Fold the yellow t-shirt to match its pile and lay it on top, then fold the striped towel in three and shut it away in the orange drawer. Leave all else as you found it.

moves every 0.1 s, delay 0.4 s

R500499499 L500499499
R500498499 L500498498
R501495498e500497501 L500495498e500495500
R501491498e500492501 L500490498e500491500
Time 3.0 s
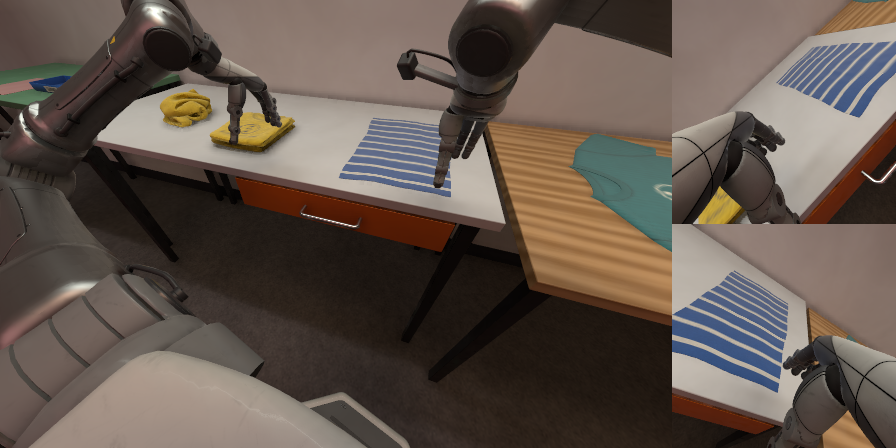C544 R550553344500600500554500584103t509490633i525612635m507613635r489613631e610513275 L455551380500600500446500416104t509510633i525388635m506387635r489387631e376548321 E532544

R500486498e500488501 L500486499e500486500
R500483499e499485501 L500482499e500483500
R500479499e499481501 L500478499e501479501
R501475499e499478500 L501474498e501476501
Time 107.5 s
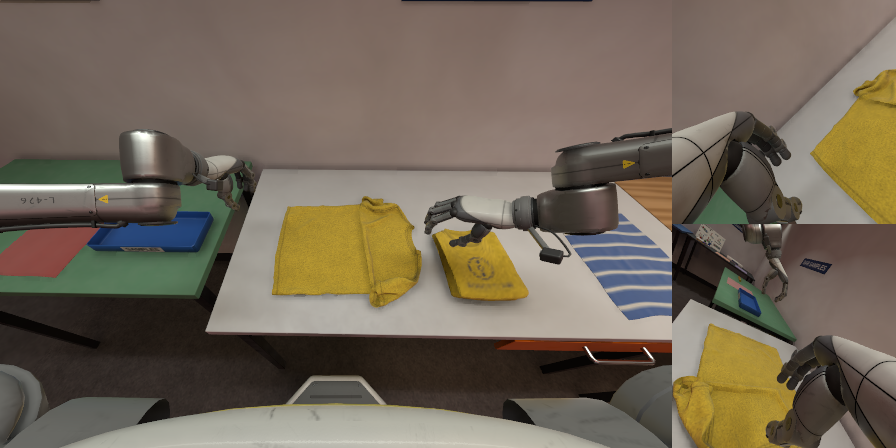C550 R564607330474595515418470548049t513519634i525584635m507584635r488584631e637502273 L441599355503600509474509404049t513482634i525417635m507416636r489416632e356539281 E500550

hold
L500499499
hold
B500491500
B500477500
B500463500
B500459500
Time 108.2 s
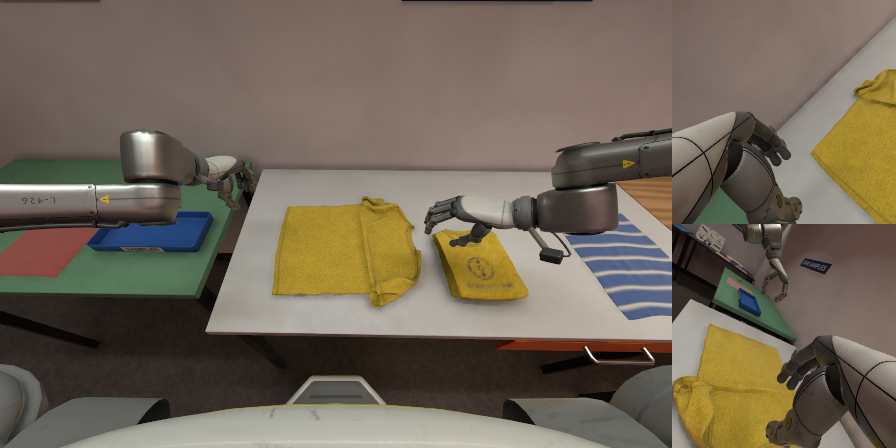C550 R564607330474595515418470548049t513519634i525584635m507584635r488584631e637502273 L441600355503600509474509404049t513482634i525417635m507416636r489416632e356540281 E500550

B500466500
B500481500
hold
hold
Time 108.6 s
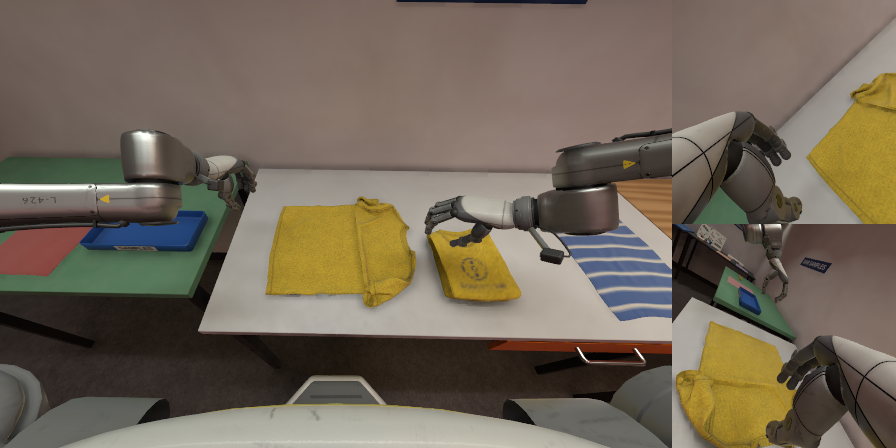C550 R565607330475596515418470548049t513519634i525584635m507584635r488584631e640502273 L442600355503600509474510404049t513482634i525417635m507416636r489416632e358540281 E500550

hold
hold
hold
hold
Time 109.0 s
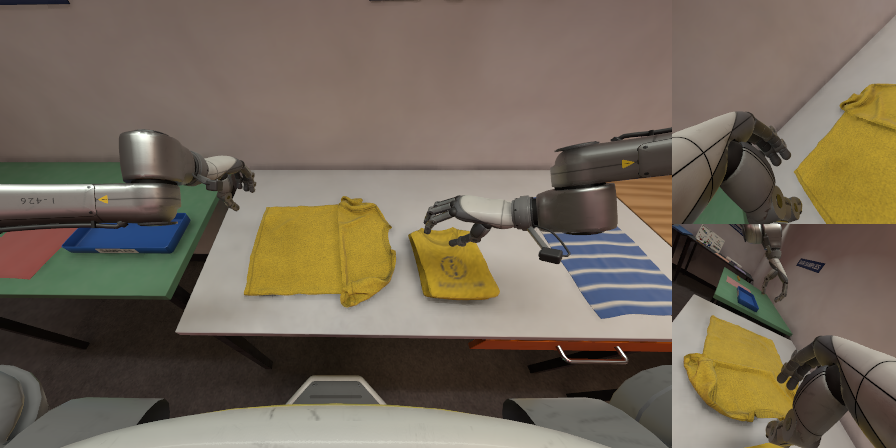C550 R562608330473595515418469548049t513519634i525584635m507584635r488584631e634501273 L439599355502600509474509404049t513482634i525417635m507416636r489416632e353539280 E500550

hold
hold
hold
R498499499499501501500
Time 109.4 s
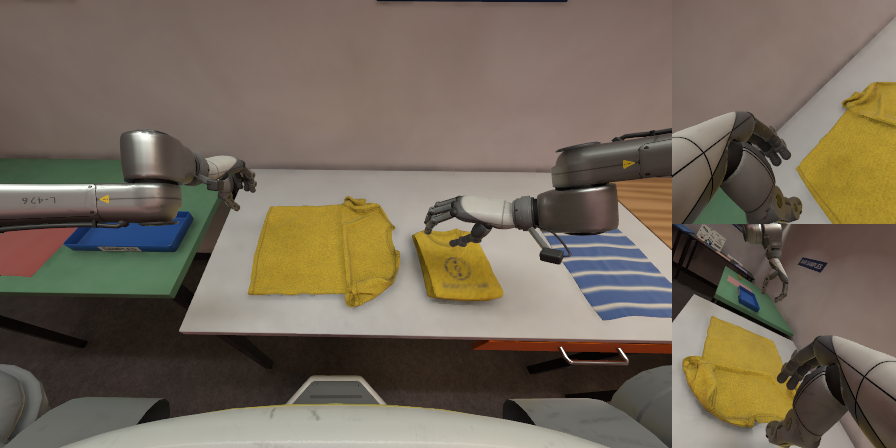C550 R564607330474595515418470548049t513519634i525584635m507584635r488584631e637502273 L441599355503600509474509404049t513482634i525417635m507416636r489416632e356540281 E500550

R496499497497502503500
R490498496493504506500
R482496494487507510500
R475494493483510514500
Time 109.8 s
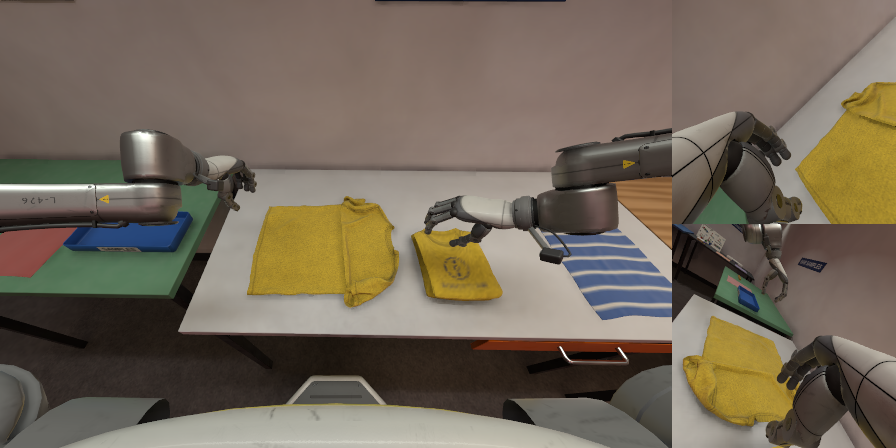C550 R564607330474595515418470548049t513519634i525584635m507584635r488584631e637502273 L441599355503600509474509404049t513482634i525417635m507416636r489416632e356540281 E500550

R469491492478513518500
R463488493473516522500e498514517
R458484495468518526500e498518519
R455480497463519529500e498521521
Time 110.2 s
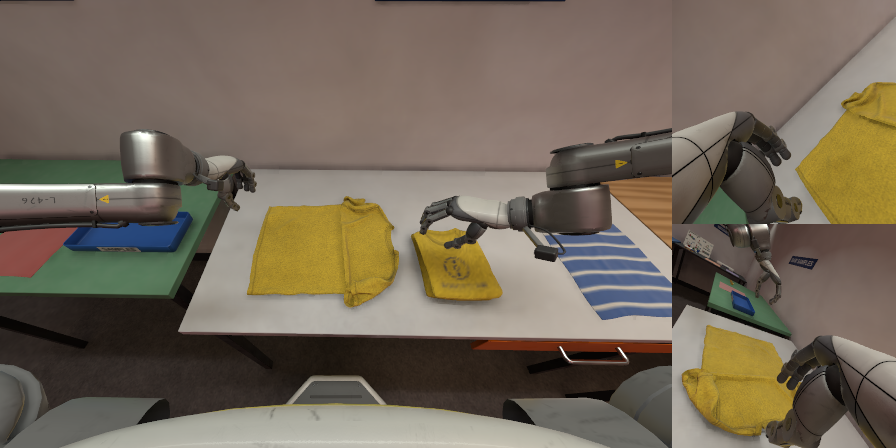C550 R560607329469595509422469554049t513519634i525584635m507584635r488584631e636502276 L441599355503600509474509404049t513482634i525417635m507416636r489416632e356540281 E500550

R453474501458521533500e497525523
R454470507453523536500e497530523
R457467514448524539500e498535522
R462466523444525543500e498540522
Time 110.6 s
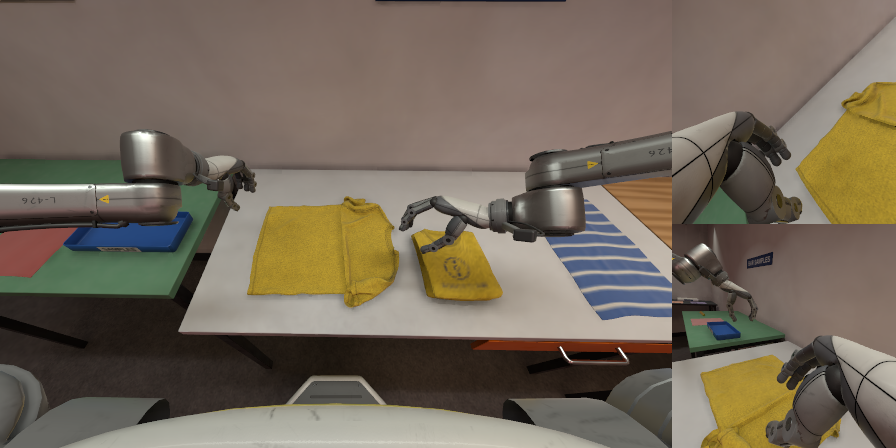C550 R543601326440578484447476582049t513519634i525584635m507584635r488584631e635507282 L441599355503600509474509404049t513482634i525417635m507416636r489416632e356540281 E500550

R471467532441526546500e498544520
R482473542437526549500e498549517
R493481548435526552500e499553513
R504490551435526555500e499556509
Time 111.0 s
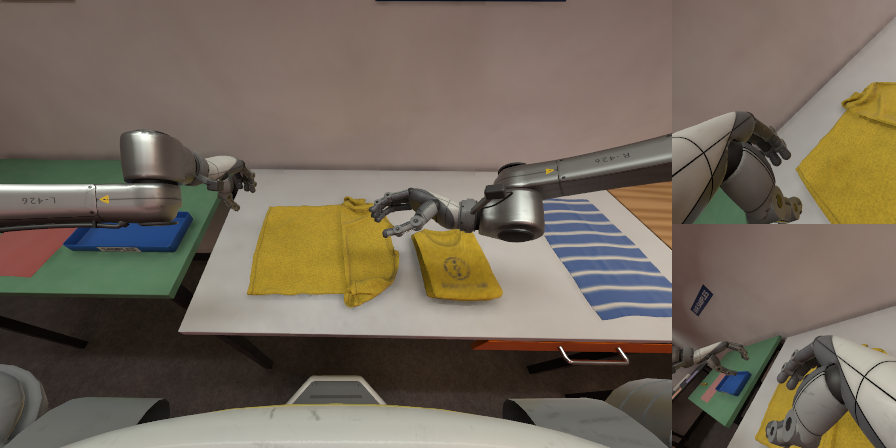C550 R522588328406523474478521595049t513518634i525584635m507584635r488584631e634518291 L441600355503600509474509404049t513482634i525417635m507416636r489416632e356540281 E500550

R512497551437526557500e496553507
R516501547440525558500
R517504541445524558500
R516510534448524557500
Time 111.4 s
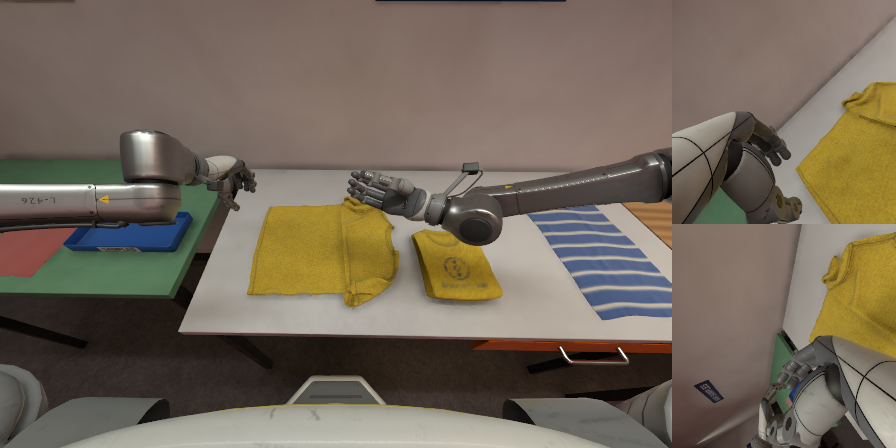C550 R514574344410459513475573563049t513518634i525584635m507584635r488584631e633536298 L441600355503600509474509404049t513482634i525417635m507416636r489416632e356540281 E500550

R514518525450524555500e488530507
R512527516452524552500e488527506
R509533507455525549500e488527505
R507536500457526545500e488527504
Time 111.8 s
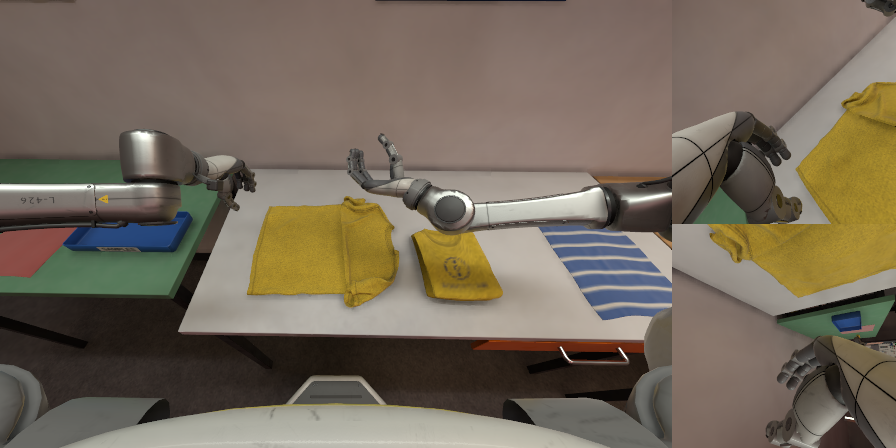C550 R522573370478457588419559509049t513518634i525584635m507584635r488584631e631555301 L441599355503600509474509404049t513482634i525417635m507416636r489416632e356539281 E500550

R504537493460527540500e488524504
R503537488463526535500e489522502
R502534484465525530500e490522500
R501531481468523524500
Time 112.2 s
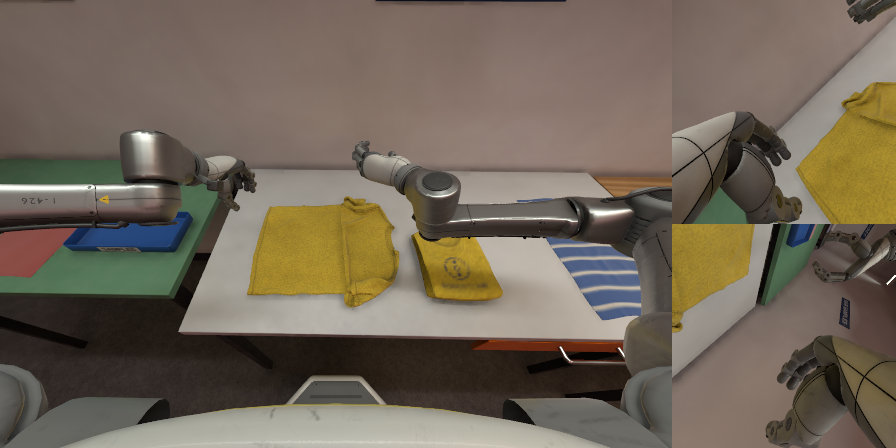C550 R529587379520527594403496522049t513518634i525584635m507584635r488584631e626567303 L441600355503600509474509404049t513482634i525417635m507416636r489416632e356540281 E500550

R499527479472521519500
R498523478475519516500
R497518479478516513500
R498514481482513509500
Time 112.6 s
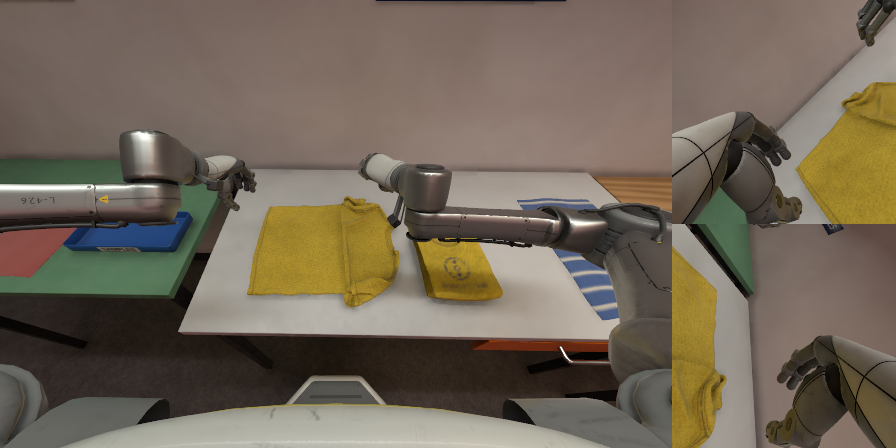C550 R530605374519581555428474565049t513518634i525584635m507584635r488584631e623576303 L441599355503600509474509404049t513482634i525417635m507416636r489416632e356539281 E500550

R498509485487510506500
R498506488490507505500
R499503492494504503500
R500501496497502501500
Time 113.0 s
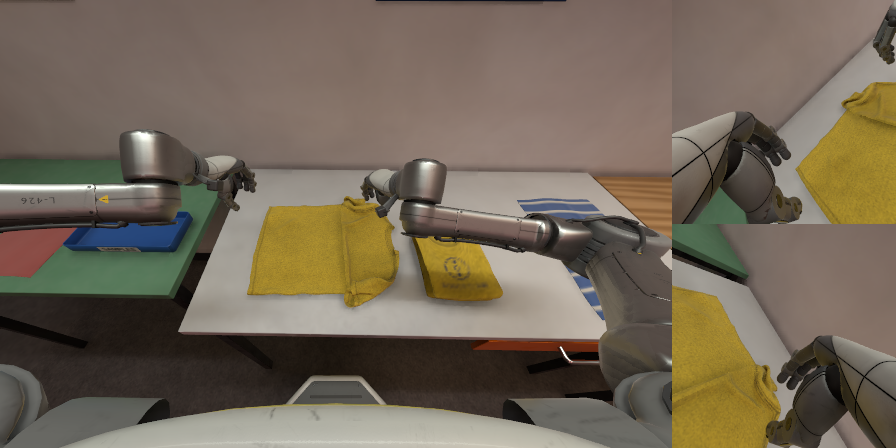C550 R529616363507598516455488588049t513518634i525584635m507584635r488584631e620583302 L441599355503600509474509404049t513482634i525417635m507416636r489416632e356540281 E500550

hold
hold
hold
hold
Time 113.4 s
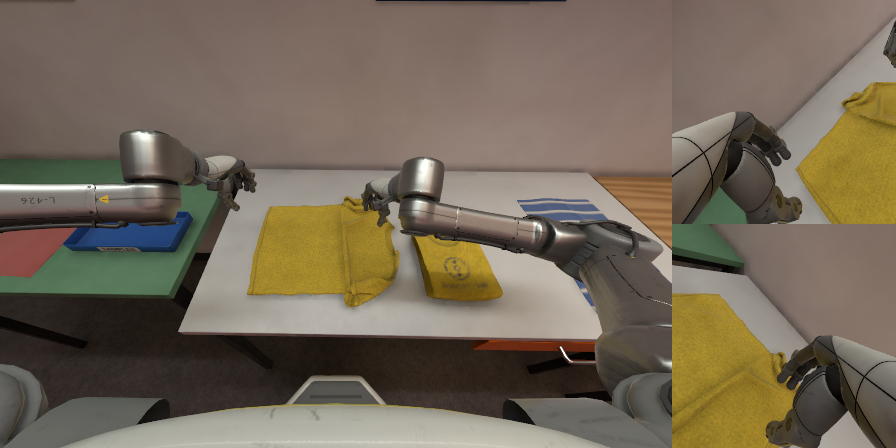C550 R527619358500600501466499594049t513518634i525584635m507584635r488584631e619585302 L441599355503600509474509404049t513482634i525417635m507416636r489416632e356540281 E500550

R502500499
hold
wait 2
R501500499t500498500i500501500m500501500r500501500 L505502500t500502500i500498500m500499500r500498500
R501502499r500502500 L511505500499501500500
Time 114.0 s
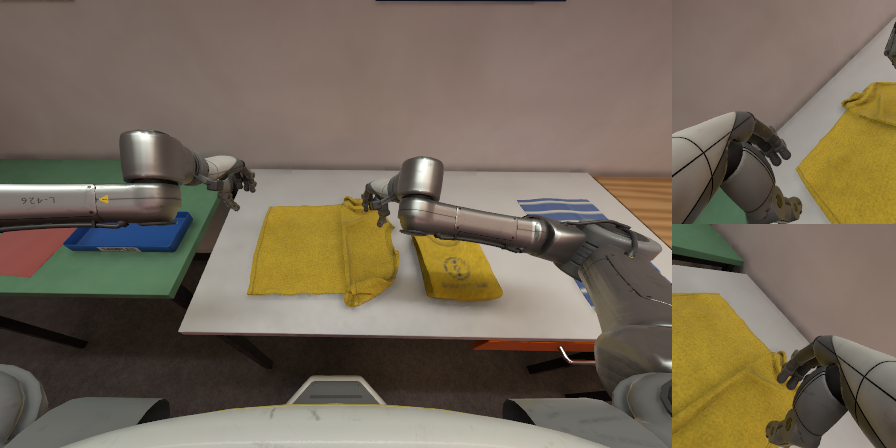C550 R527620358500600500466500594049t513518634i525584635m507584635r488584631e619585302 L441599355503600509474509404049t513482634i525417635m507416636r489416632e356540281 E500550

R501505500t499496500i500503500m500503500r500504500 L518510501t499504500i500496500m500497500r500496500
R501507500t500499500i500501500m500501500r500501500 L523514502498502501500t500501500i500498500m500499500r500499500
R501509499t499496500i500504500m500504500r500504500 L526519503498502501500t499504500i500496500m500496500r500496500
R501510499t500499500i500501500m500501500r500501500 L528521504498503501500t500501500i500499500m500499500r500499500
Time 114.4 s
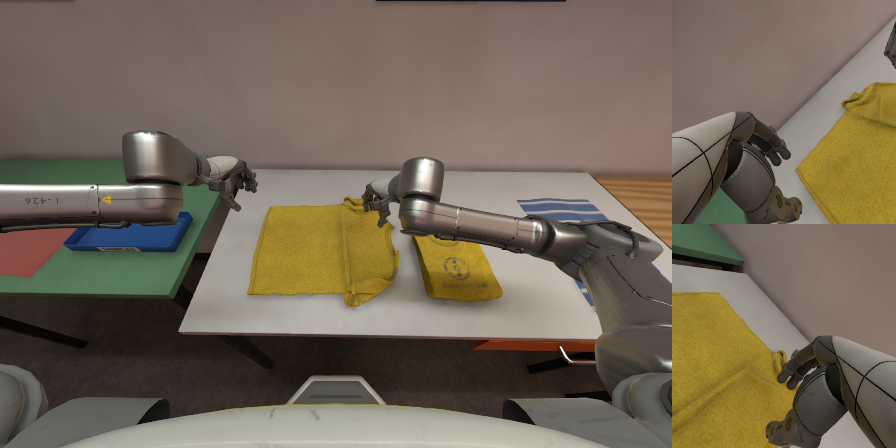C550 R528620358500600500466500594049t513518634i525584635m507584635r488584631e619585302 L441600355503600509474510404049t513482634i525417635m507416636r489416632e356540282 E500550

R500512499t499496500i500504500m500504500r500504500 L528523503498503501500t499504500i500496500m500495500r500496500
R500513499t500499500i500501500m500501500r500501500 L526524502498502501500t500501500i500499500m500499500r500499500
R500514499501500500500t499496500i500504500m500504500r500504500 L525526501498502501500t499504500i500496500m500496500r500496500e520520522
R500515498t500499500i499501500m500501500r500501500 L523526501498503501500t500501500i500499500m500499500r500499500
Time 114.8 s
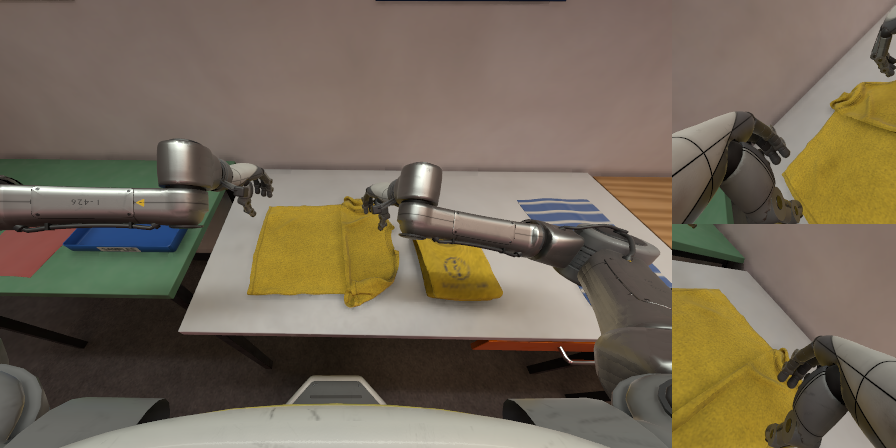C550 R528623358500600500466500594056t513515634i525587635m507587635r488588631e619586301 L451607357502600506471506404057t513486634i525412635m507413636r489412632e361546290 E500550

R500516498t499496500i499504500m500504500r500504500 L520527500498502501500t499504500i500496500m500496500r500496500
R501516499t500499500i500501500m499501500r500501500 L518528500499502500500t500501500i500499500m500499500r500499500
R501517499t499496500i500505500m499504500r500504500 L516529499499501500500t499504500i500496500m500496500r500496500
R500518499t500498500i500502500m500502500r500501500 L515530499t500501500i500499500m500499500r500499500
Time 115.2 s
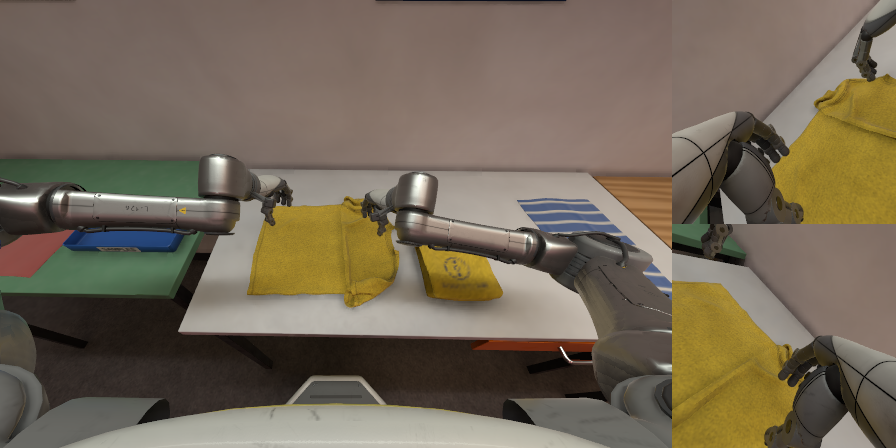C550 R528629358500600500466500594062t512512634i525590635m507590635r488591631e618590299 L462618358501600502467502406063t512489634i525409635m507410636r489409632e369555300 E500550

R500520499t499495500i500505500m500505500r500505500 L514532499t499504500i500496500m500496500r500496500
R500521499t500498500i500501500m500502500r500502500 L512533499t500501500i500499500m500499500r500499500e513525503
R500520499t499495500i500504500m500504500r500505500 L510531498t499504500i500496500m500496500r500496500e512522502
R500517499t500497500r500502500 L508526498t500501500i500499500m500499500r500499500
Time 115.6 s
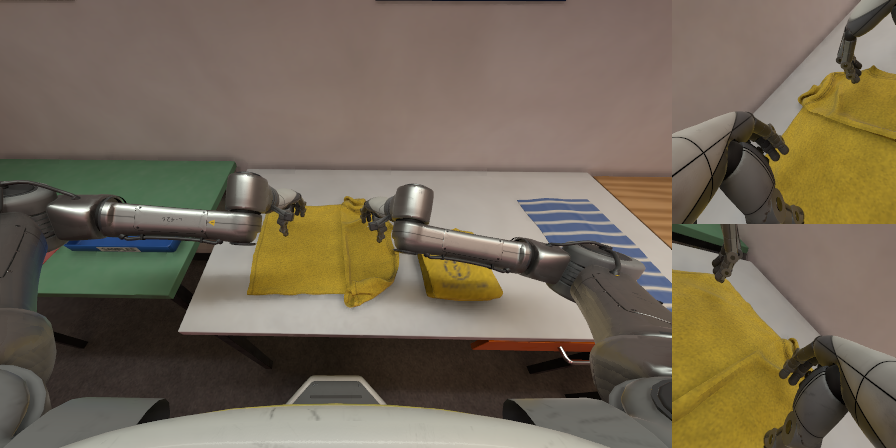C550 R528637358500600500466500594068t512509634i525594636m506593635r488594631e618594297 L469630358500600499465499406069t512491634i525406635m507406636r489406632e376565305 E500550

R500514498t499495500i500506500m500505500r500505500 L505520499t499504500i500496500m500496500r500496500
R500509498t499494500i500507500m500507500r500507500 L503514499t499507500i500494500m500494500r500494500
R500504499 L501507499t499508500i500493500m500493500r500493499
hold
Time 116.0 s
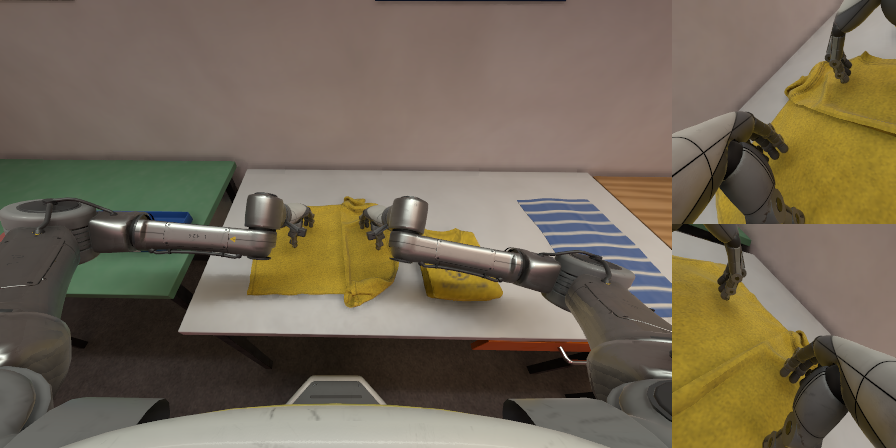C550 R528645358500600500466500594076t511505634i525597636m506597635r488598632e616599294 L474644358500600499465499406075t511494634i525403635m507403636r489403632e381575307 E500550

hold
L500499499r500499500
hold
hold
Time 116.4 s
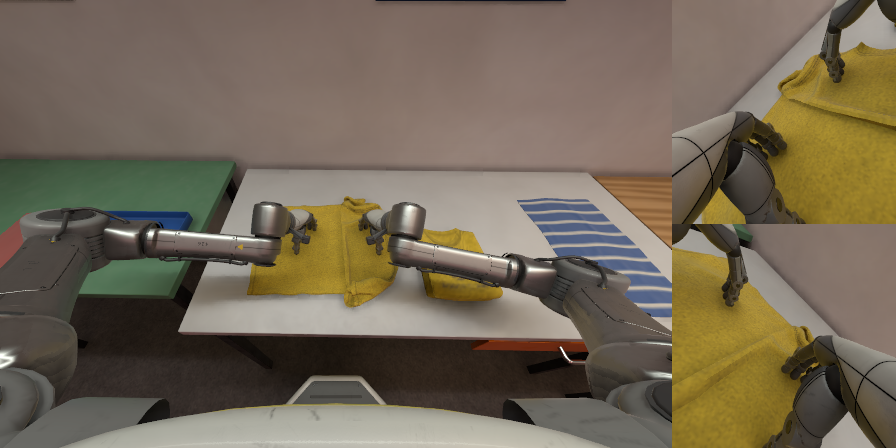C550 R528649358500600500466500594089t510499634i525604636m506604635r488605632e616601293 L475649358500600500465500406087t510501634i525397635m507398636r488397632e383580306 E500550

hold
L501499500
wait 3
R499501499 L499501498
R499502499 L499502498
R499503499 L499503499
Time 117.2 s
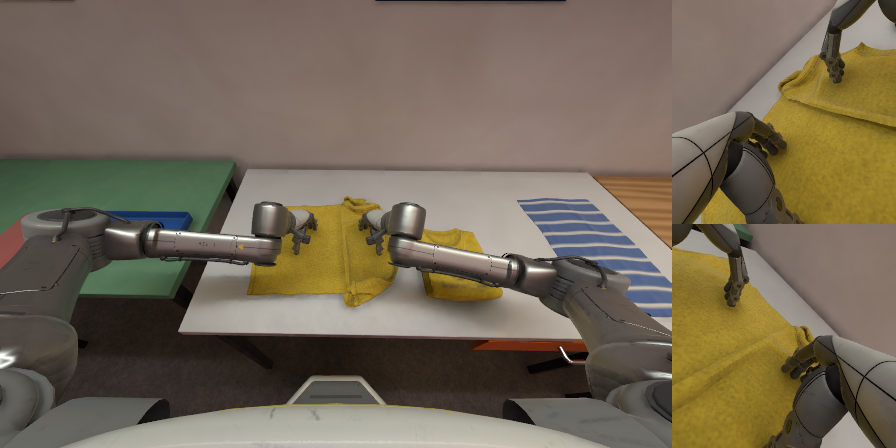C550 R528649358500600500466500594091t510498634i525605636m506605635r488606632e616601293 L475649358500600500465500406091t510503634i525396635m507396636r488395631e384580306 E500550

R500503499 L499503499
R500504499 L499504499
R500503499 L500503499
Rt500504500i500497500m500498500r501498500 L500501499
R500501499t500512501i500493501m500496500r501494500
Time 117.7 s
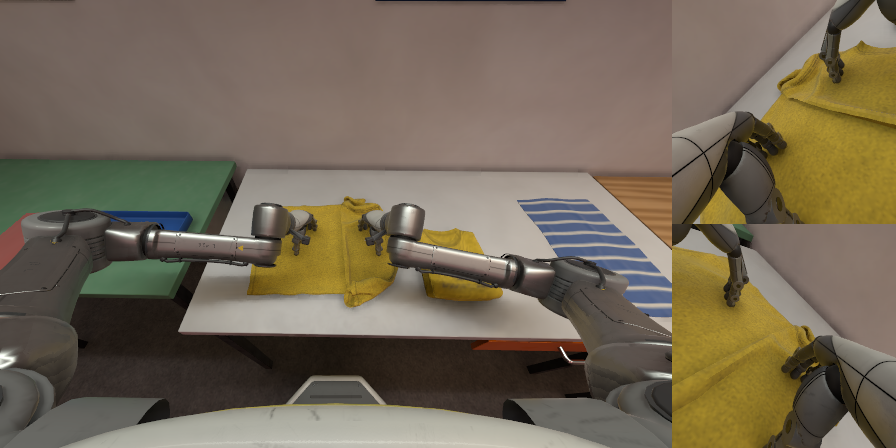C550 R528650358500600500466500594091t510498634i525605636m506605635r488606632e615602292 L475650358500600500465500406091t510503634i525396635m507396636r488395631e383581306 E500550

Rt500519501i500489501m500493500 Lm500499500
Rt500513501i500492501r500494500
Rt499505500i500496500r500496500 Lm499499500
Rt499500499m500498500r500495500
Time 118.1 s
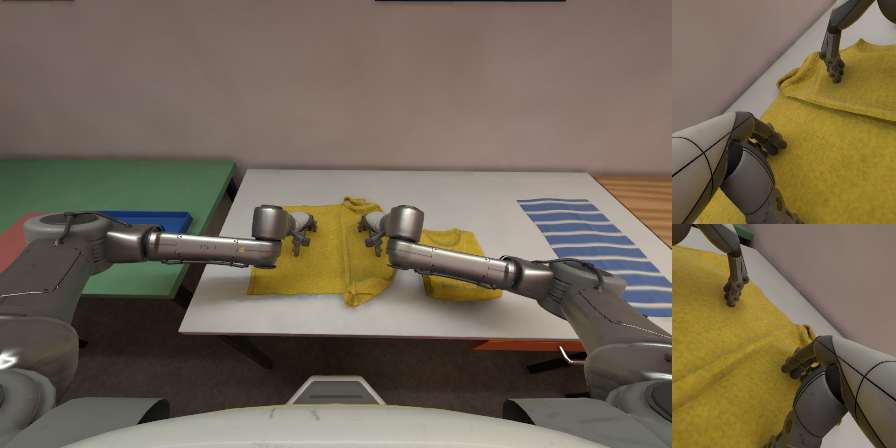C550 R527651358500600501466499594091t510498634i525605636m506605635r488606632e615602292 L475651358500600500465500406091t510503634i525396635m507396635r488395631e383582306 E500550

Rt499497499i500501499m500499500
Rt499497499m500499500r500497500
Ri500500499m500498500r500497500
Rr500497500
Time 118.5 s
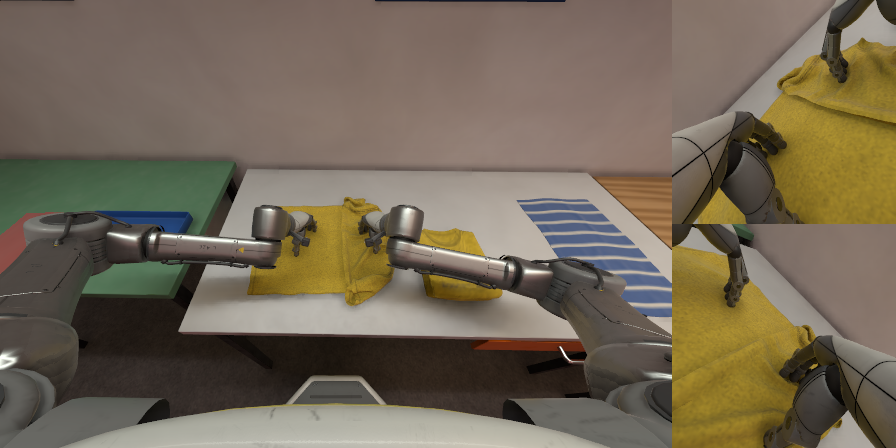C550 R527651358500600500466500594070t512510635i525596636m506598635r489597632e615602293 L475651358500600500465500406091t510503634i525396635m507395635r488395631e383582306 E500550

Ri500499500m500497500r500497500 L498501499
Rr500497500 L497502499
L496502500
L495502500
L493502499
L492502499m500501501
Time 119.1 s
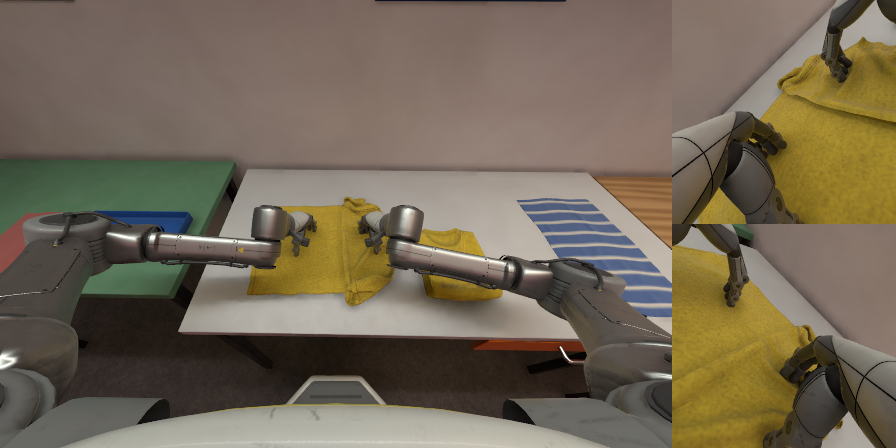C550 R527651358500600500466500594072t511507634i525596635m506596635r489591632e615602292 L475651358500600500465500406091t510503634i525396635m506395635r488395631e383582305 E500550

L492502499t500499500
L492502499m500502501
L492502499
L492502499m499503501
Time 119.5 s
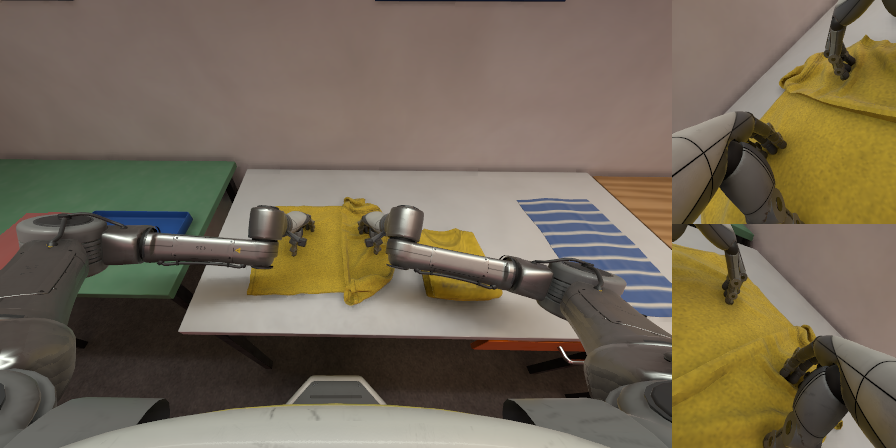C550 R527651358500600500466500594072t511507634i525595635m506596635r489590632e615602292 L473651358500600501465501406092t510503634i525395635m506394635r488395631e382582304 E500550

L492502499e496495499
Rt500499500 L492502499t500501500m498504500e496495499
L492502499e497497499
L493502498e498498499
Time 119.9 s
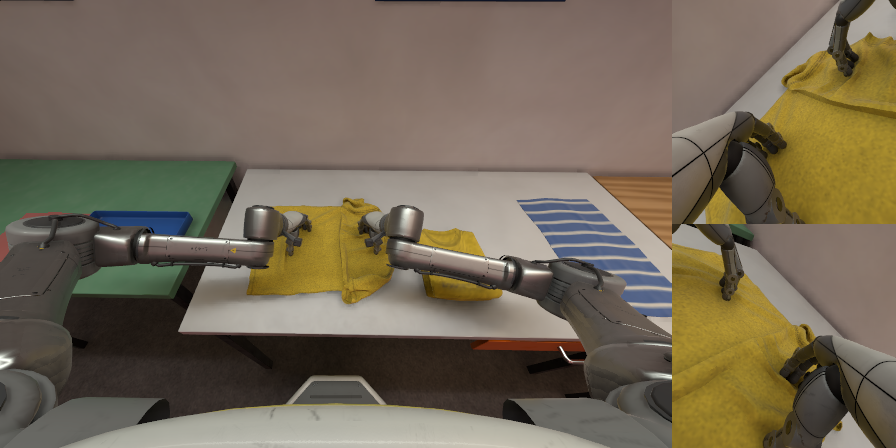C550 R527651358500600500466500594072t511507634i525595635m506596635r489590632e615602292 L470651359501600501465501406091t510502634i525395635m508394635r488395631e380581303 E500550

L494502498m498503501
L496502499
Lm498503501
hold
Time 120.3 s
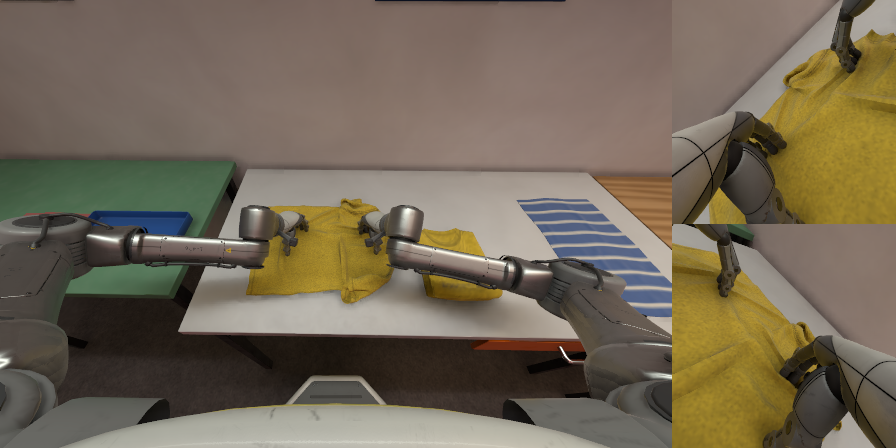C550 R527651358500600500466500594072t511507634i525595635m506595635r489590632e615602292 L468651359501600501465501406091t510502634i525395635m507395635r488395631e378579302 E500550

Lm497503500
hold
L498502499
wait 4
Lm499502501
hold
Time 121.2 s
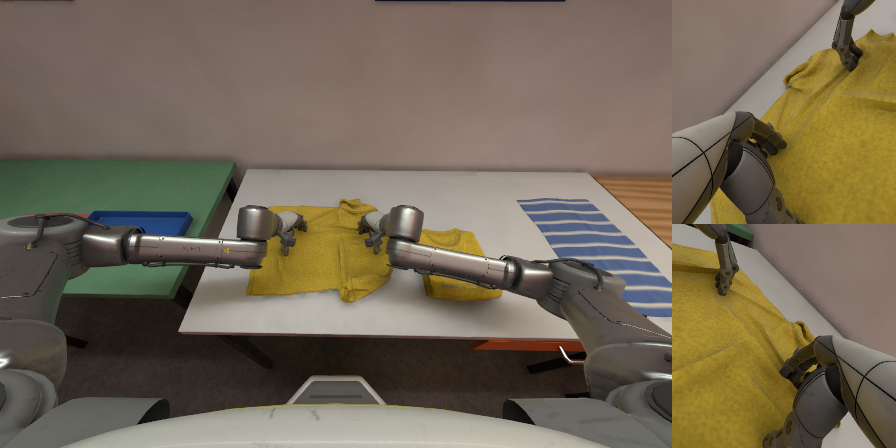C550 R527651358500600500466500594072t511507634i525595635m507595635r489590632e615602292 L467651359501600501465501406091t510503634i525395635m506396635r488395631e377579302 E500550

R501501499501501500500 L499502498501499500500t500500499
R501501499503501501500 L499502498502499500500
R501501499504500501500 L499501498503499500500
R501501499504500501500 L500501498503499499500
R501502499504500502500 L501501498503500499500
R501503499504500502500t500498500i500502500m500503500r500508500 L501502498503500499500t500500501m501499500
Rt499495500i500506500m500506501r500512500 L502502498m501498499
R501504499t498490499i500509500m500509500r500514500
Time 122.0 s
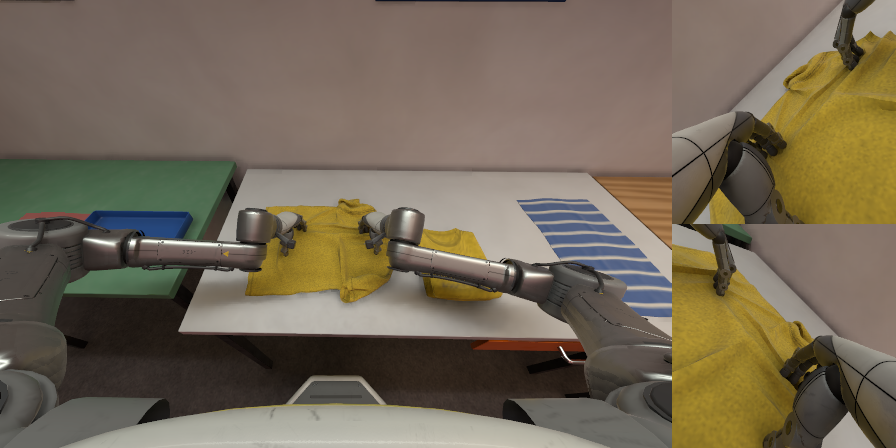C550 R527651358499600504466496594072t511506634i525595635m506595635r489590632e615603291 L467651358501600504466504406090t510503633i525395635m505397636r488395631e377580300 E500550

R501504499t498488499m500507500 L501503498501500499500
Rt498489499i500504500
Rt499492499
Rt499495499
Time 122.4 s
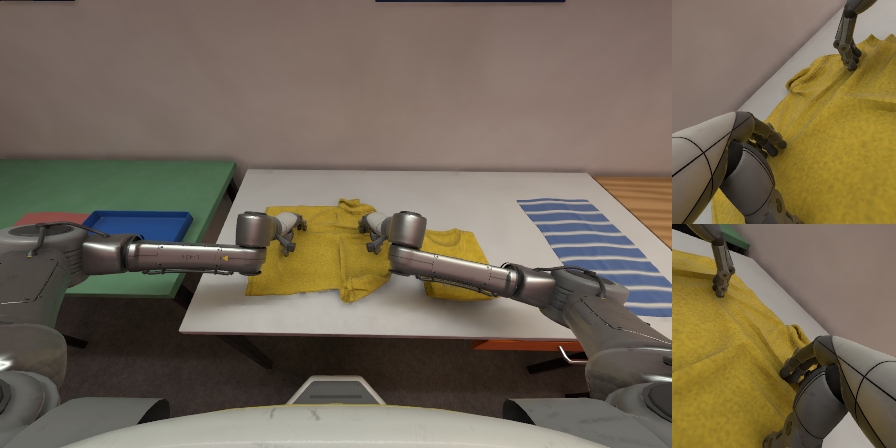C550 R527651359498600507466492594075t511505634i525597636m506598635r489597632e616605290 L467651359502600507466507406091t510503633i525395635m506397636r488395631e377582300 E500550

Lt500499500
Rt500498500
Rt500499500
Rt500501500 L500503499
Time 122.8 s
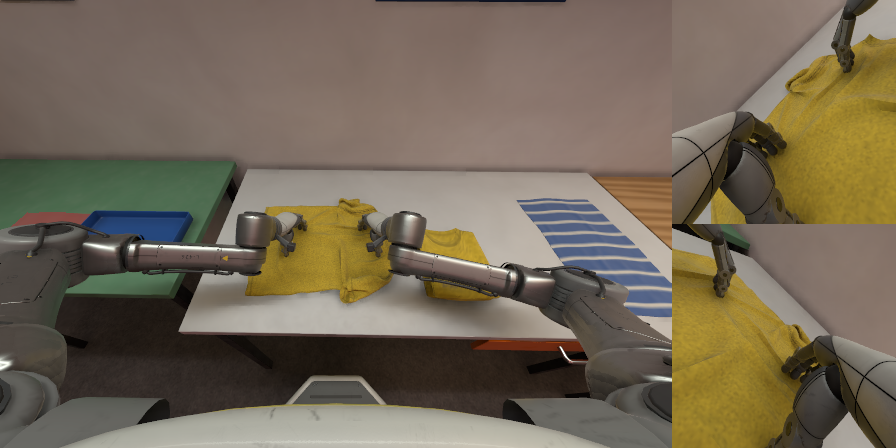C550 R527651358498600507466493594092t510495633i525605636m506604635r489605632e616605289 L467651358502600507466507406091t510503634i525395635m506395635r488395631e377582299 E500550

Rt500501500 L499503499t500499501
Rt500502500 L497503498
L495504498
Rt500503501 L494504498t500499500
L493505499
Rt501504501 L492505499
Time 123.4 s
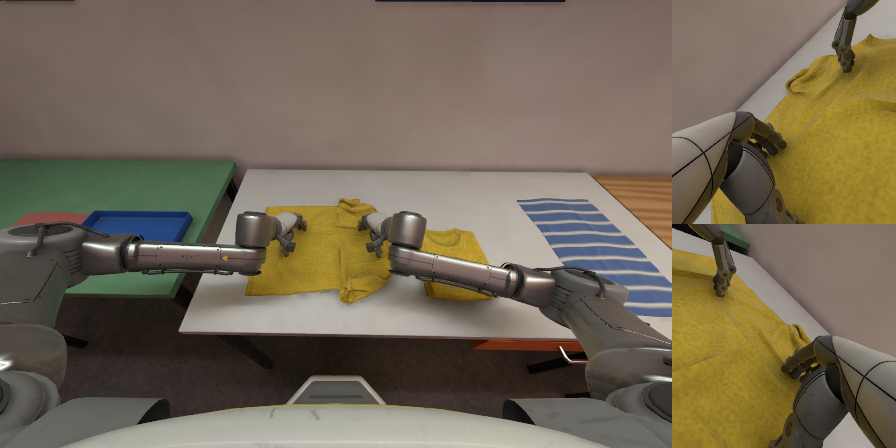C550 R527651358498600507466493594094t509494633i525605636m506604635r489605632e616605290 L467651358502600507466507406091t510503634i525395635m506395635r488395631e376582299 E500550

L491505499t500501500
Rt501504500 L492505498
Rt501505501 L493506498
L494506499t500502499
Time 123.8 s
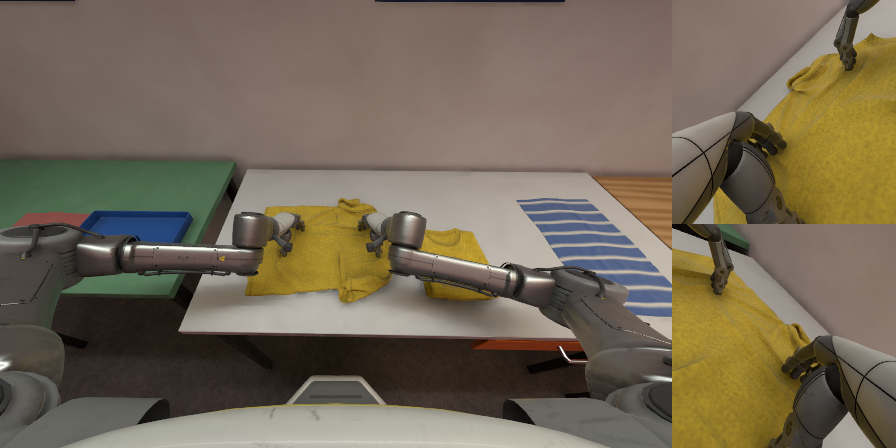C550 R527651358498600507467493594093t510495634i525605636m506604635r489605632e616605290 L465651358502600506466507406090t510501634i525395635m506395635r488395631e375581298 E500550

L495506499t500503499
Rt501506501
Lt499504499
hold
